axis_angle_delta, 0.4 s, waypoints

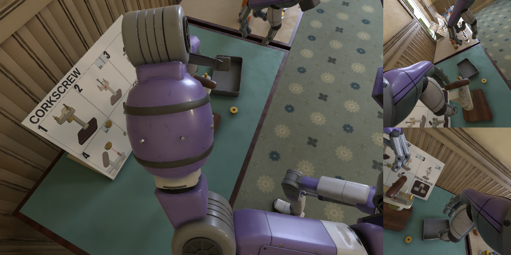R 470 -150 312, 0 0 -100, 98 -20 0, 39, tips 15 20 124, 24 74 125, 7 74 125, -10 40 66. L 547 53 318, 0 0 -100, -36 93 0, 52, tips 15 -14 124, 24 -82 126, 6 -81 125, -10 -40 66. Camera 375 330 702, 25 -40 -88, -87 -48 -3

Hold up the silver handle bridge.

right position: 0.0 0.0 0.0; gripper: 3.9; thumb: 0.0 0.0 0.0; index: 0.0 -0.1 0.0; middle: 0.0 0.0 0.0; ring: 0.0 0.1 0.0
left position: 0.0 -4.5 -1.8; rotation: 0.00 0.00 -1.00 16.1; gripper: 4.6; thumb: 0.0 -0.3 0.0; index: 0.0 0.3 0.0; middle: 0.0 0.3 0.0; ring: 0.0 0.0 0.0
